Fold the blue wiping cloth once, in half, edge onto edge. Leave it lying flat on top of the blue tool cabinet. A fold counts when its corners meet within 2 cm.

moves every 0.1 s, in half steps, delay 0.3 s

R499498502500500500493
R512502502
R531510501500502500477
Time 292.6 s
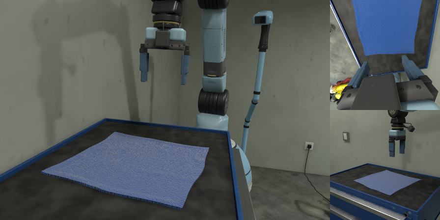C513 R500518409500600500402500521094e546438509

R554520502500506500500
R571534501500508500470
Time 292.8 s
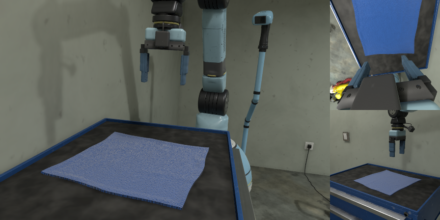C513 R501518409500600500402500521088e546438509

R581546502500510500500
R581554502500510500476
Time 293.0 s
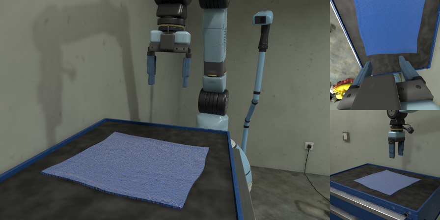C513 R507521409500600500403500523070e548437510

R575560502498510499500
R568566502498510499500
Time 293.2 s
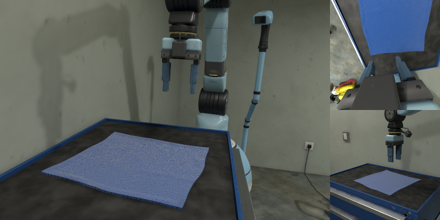C513 R513525409500600500403500525056e549437510

R552560501500508500500
R534546500500506500500
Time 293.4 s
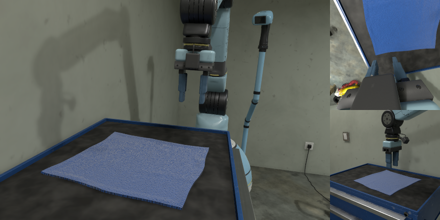C513 R524533409500600500405500530037e552437510

R516526501
R508508502
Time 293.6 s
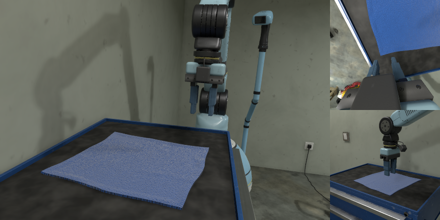C513 R529539409500600500405500532037e553437509

hold
hold
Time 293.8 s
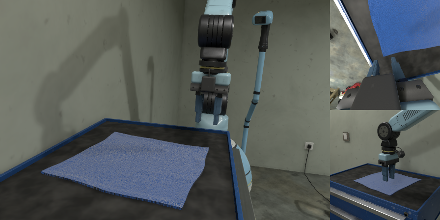C513 R532544409500600500406500534037e554437507

hold
R499496502
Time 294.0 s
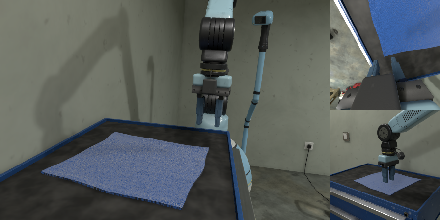C513 R532544409500600500406500534037e554437507

R499494502
R499492502
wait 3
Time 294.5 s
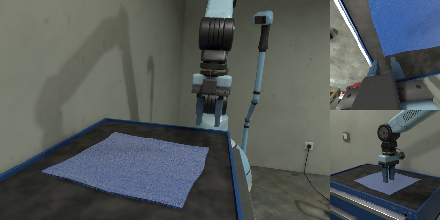C513 R532544409500600500406500534037e554437508

R493516504
R486536506
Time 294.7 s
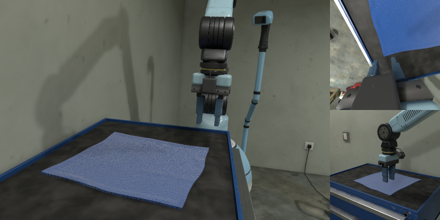C513 R532544409500600500406500534037e554437508

R483554507
R485560508
R490556505500498500500
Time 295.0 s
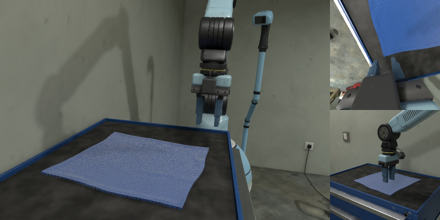C513 R531547410500600500406500534037e553438506

R495544503
R498528501
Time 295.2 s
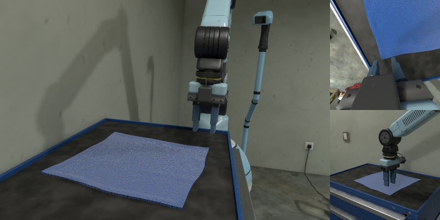C513 R529553410500600500406500534037e552439503

R499516502500500500494
R498506501
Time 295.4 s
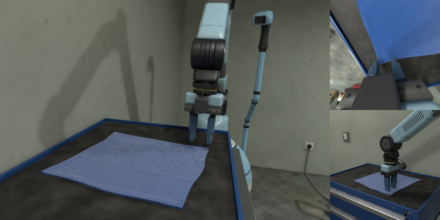C513 R528559411500600500406500533037e551441501

R495502503500500500490
R492500506500502500490
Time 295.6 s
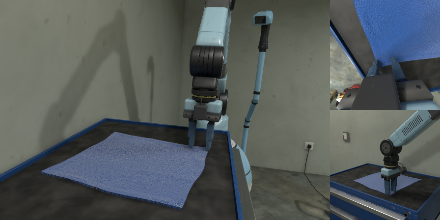C513 R528562411500600500406500533037e551441500

R492500506500502500490
R490502505500500500490
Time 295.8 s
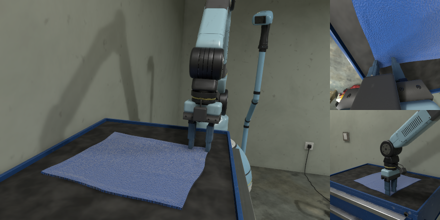C513 R528563411500600500406500533035e551441500

R492502506500500500491
R492500506500500500492
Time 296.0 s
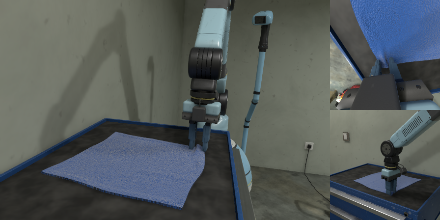C513 R527562411500600500406500534021e550441500

R493500504500500500495
hold
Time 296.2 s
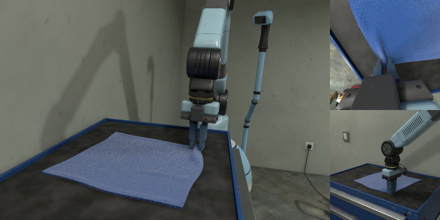C513 R526563411500600500406500534012e550441500

hold
hold
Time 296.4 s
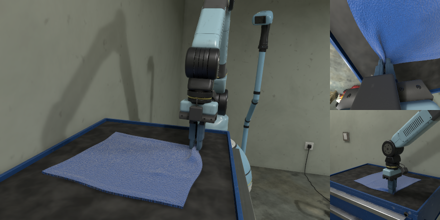C513 R525562412500600499406500534009e550441500

R493490504
R485474508
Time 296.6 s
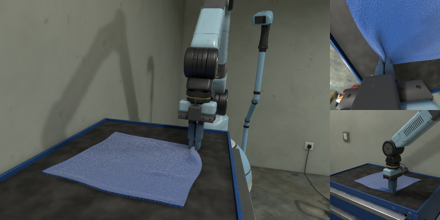C513 R524562412500600499406500534008e550441501

R473454513
R462438515
R448430520
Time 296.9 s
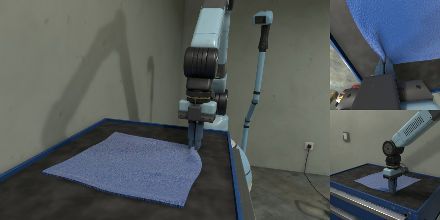C513 R523561412500600499406500534007e550440502

R440434524
R431444527
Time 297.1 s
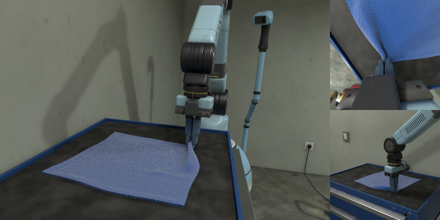C513 R520556414500600500406500534007e549439505

R429456528
R436472524
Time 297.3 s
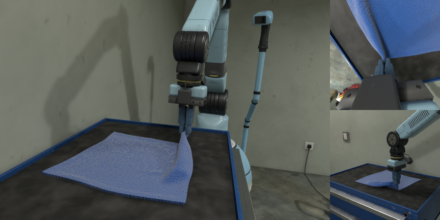C513 R516551415500600499406500534007e549438507

R450484520
R472492510
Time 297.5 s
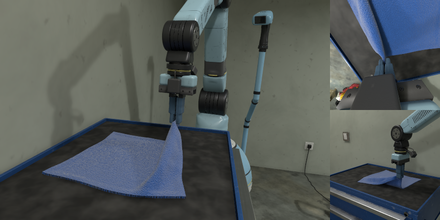C513 R509545418500600499406500534007e548437510

hold
hold
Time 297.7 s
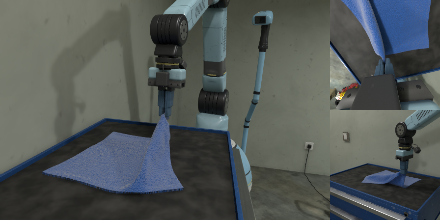C513 R500541421500600499406500534007e546437512

hold
hold
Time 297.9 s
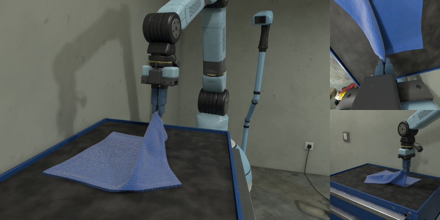C513 R498541422500600499406500534007e545437512

hold
R483498507
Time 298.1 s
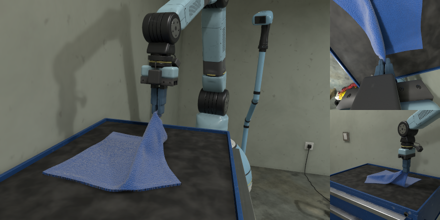C513 R498541422500600499406500534007e545437512

R464500514
R447506521
R438512525
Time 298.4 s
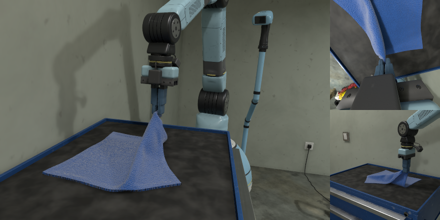C513 R497541422500600500406500534007e545437512

R434522526
R436528524
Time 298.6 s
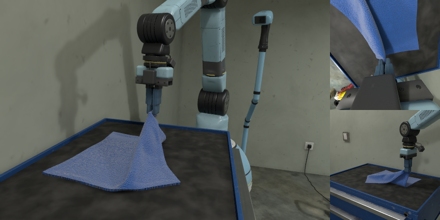C513 R491542424500600500406500534007e543437512

R443536522
R450544520
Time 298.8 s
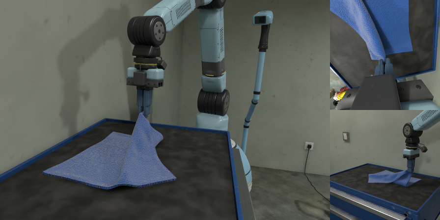C513 R484545427500600500406500534007e540438510

R462544515
R472538510
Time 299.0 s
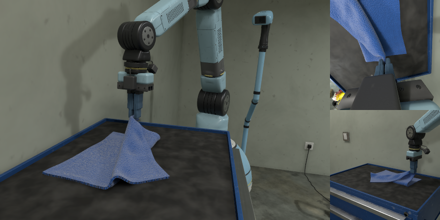C513 R477549429500600499406500534007e537440509

R483528507
R489520507500500500529
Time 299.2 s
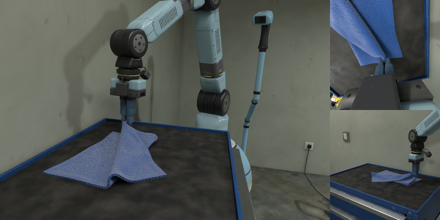C513 R474553431500600500406500534007e535441508

hold
hold
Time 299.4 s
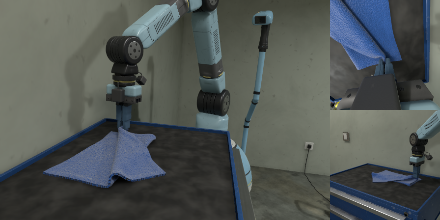C513 R471557431500600500406500534007e533442506

R500494500
hold
